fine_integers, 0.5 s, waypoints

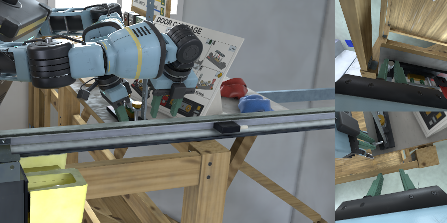R 594 -198 108, -18 33 -93, 88 48 0, 45. L 483 -113 38, 34 19 -92, -48 88 0, 17. Base. Camera 674 -1553 555, -5 95 -31, 99 8 8
59441,-19768,10834,-14250,-24072,-2806,4509,48307,-11256,3756,-6831,26712,1420,1652,0,0,0

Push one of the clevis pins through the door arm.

59441,-19766,10811,-14249,-24073,-2806,4509,48636,-11072,3747,-6831,26703,1420,0,4,-9,-2
